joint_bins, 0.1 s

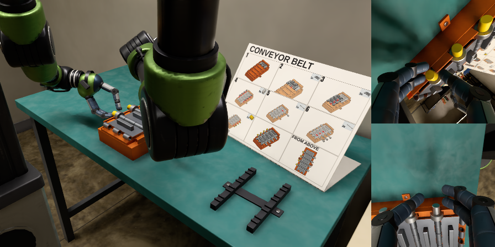R joints -58 2 93 -34 -74 -118, 365 115 948, 0 0 -100, -100 1 0, 28, tips 0 -23 146, 12 22 147, -12 22 147. L joints 60 10 54 75 -110 84, 369 364 909, 20 -74 -64, 64 -39 66, 18, tips 0 18 146, 12 -15 146, -12 -20 147. Torso joints 813. Base. Camera -155 -415 1379, 65 57 -50, 66 -75 0

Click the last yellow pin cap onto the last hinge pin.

127 125 138 128 122 125 92 128 127 128 128 128 128 128 128 128 126 120 153 125 129 139 53 128 128 128 128 128 128 128 128 128 128 128 128 128
